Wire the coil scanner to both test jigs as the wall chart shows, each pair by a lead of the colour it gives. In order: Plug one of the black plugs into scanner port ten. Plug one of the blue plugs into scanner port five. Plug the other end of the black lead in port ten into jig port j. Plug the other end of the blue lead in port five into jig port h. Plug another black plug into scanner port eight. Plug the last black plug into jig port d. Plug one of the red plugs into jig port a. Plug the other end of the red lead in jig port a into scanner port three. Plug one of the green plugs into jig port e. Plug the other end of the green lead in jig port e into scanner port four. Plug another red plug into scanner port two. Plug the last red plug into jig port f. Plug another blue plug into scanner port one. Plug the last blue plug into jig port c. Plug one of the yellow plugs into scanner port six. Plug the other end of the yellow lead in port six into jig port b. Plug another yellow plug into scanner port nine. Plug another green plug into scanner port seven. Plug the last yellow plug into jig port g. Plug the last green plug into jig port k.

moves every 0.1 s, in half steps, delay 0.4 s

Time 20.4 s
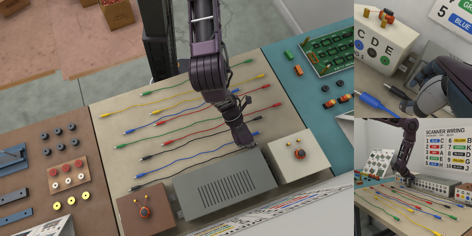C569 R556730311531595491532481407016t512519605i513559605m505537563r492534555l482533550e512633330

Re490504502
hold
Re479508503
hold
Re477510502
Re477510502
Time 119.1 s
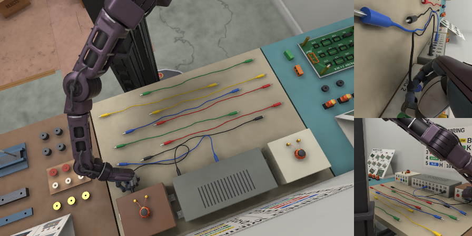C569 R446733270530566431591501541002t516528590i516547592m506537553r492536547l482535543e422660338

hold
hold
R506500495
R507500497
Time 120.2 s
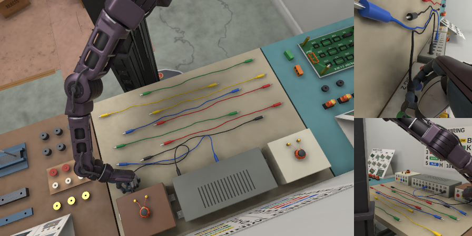C569 R447733269530566431591501541002t516528590i516547592m506537553r492536547l482535543e423660337

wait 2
R504498505
R503498505
R503498507
R502500508
hold
R503500505
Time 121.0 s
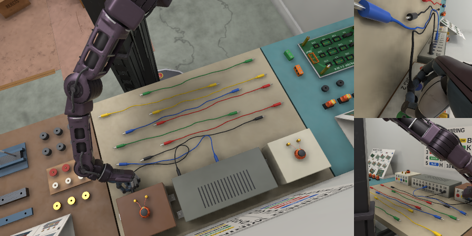C569 R447733269530566431591501541002t516528591i516547592m506537553r492536547l482535543e422660338

hold
R503498505
hold
hold
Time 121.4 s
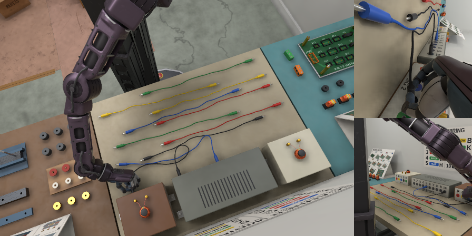C569 R447733269530566431591501541002t515528591i516547592m506537553r492536547l482535543e422660338

Rt501514492i502488493
Rt500505498i500496498
Rt500499500i500501500
Rt500497500i500503500
Rt500494501i500505500
Rt500495500i499507499m500499504r500500501l500499501
Rt500498499i499505499m500500505r500498505l500498505
Rt500502499m500500505r500499504l500499503
Rm500500505l500499502
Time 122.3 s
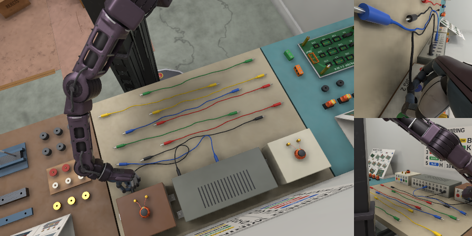C569 R447733270530566431591501541004t515526591i515549592m506537553r492536547l482535543e421660338

Ri500499500m500500504r500498503l500500501
Rm500500504r500498503
Rl500500501
Rl500500501
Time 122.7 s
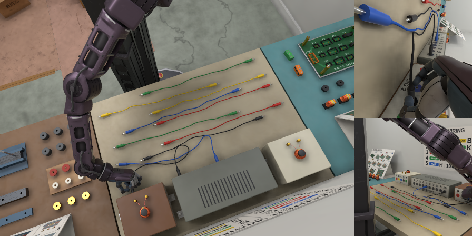C569 R447733270530566431591501541011t515523591i515555591m506537557r492535551l482533546e421660338

Rr500501501l501500503
R502494504r500501501
R501486506
R499476512500502500500
R498466514500504500500
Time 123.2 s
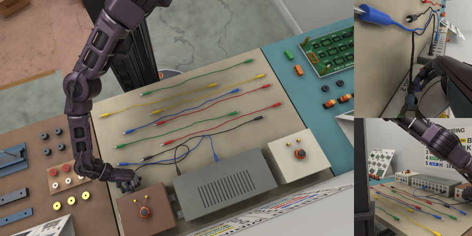C569 R447733270530566431591501541008t515524591i515554591m506537562r492533554l482533548e421660338

R496466520502512499500
R497474521501522497500
R496482524503532496500
R497488521503534496500
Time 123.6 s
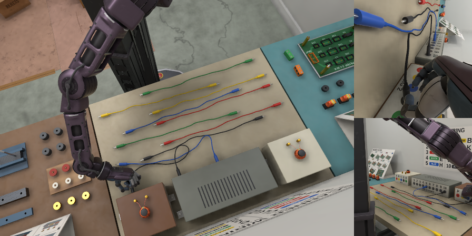C569 R446730271530566431592501540008t515524591i515554591m506537562r492534555l483533550e419658340

R496488520504534498500
R498490519504534498500
R498490519504534498500
R498492519503534496500
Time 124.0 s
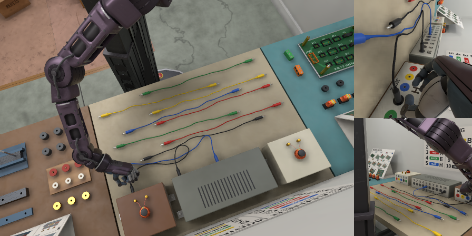C569 R445725274520567428597499525008t515524591i515554591m506537562r492534555l483533550e410653348

R495492518501534497500
R496492520501534497500
R498492519504534498500
R498492519504534498500
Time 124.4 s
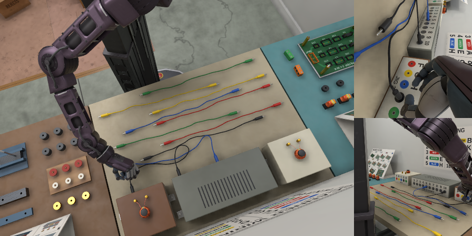C569 R444724278504568427600497503008t515524591i515554591m506537562r492534555l483533550e405651356

R497492517504534498500
R495490518503534496500
R497490517504534498500
R497492517504534498500
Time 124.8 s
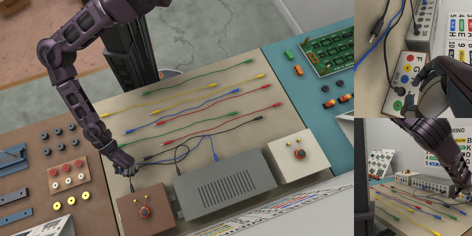C569 R442722281488570429598496480008t515524591i515554591m506537562r492534555l483533550e403651362

R499496516504534498500
R499498516502534499500
R502498513502534499500
R502498513503534496500
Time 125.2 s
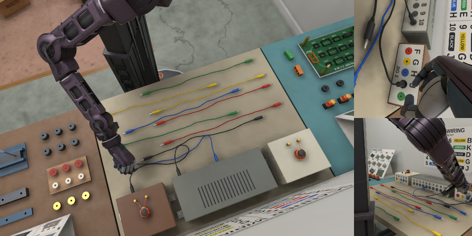C569 R441721284474572436590495458008t515524591i515554591m506537562r492534555l483533550e402651367

R501500511503534496500
R502502513504534498500
R503502512504532498500
R501500511504534498500
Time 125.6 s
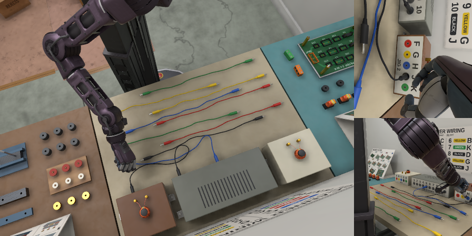C569 R440720287461573445578495438008t515524591i515554591m506537562r492534555l483533550e403655372

R501500511502534499500e523530502
R502500510502534499500
R502502510504534498500
R501502511504534498500
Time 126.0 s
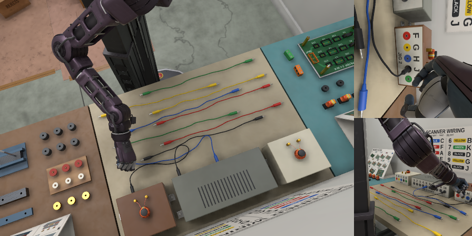C569 R439721289452576456563495422008t515524591i515554591m506537562r492534555l483533550e406661374

R502502513504536498500
R501502511504534498500
R502500508504532498500
R500500509503528501500
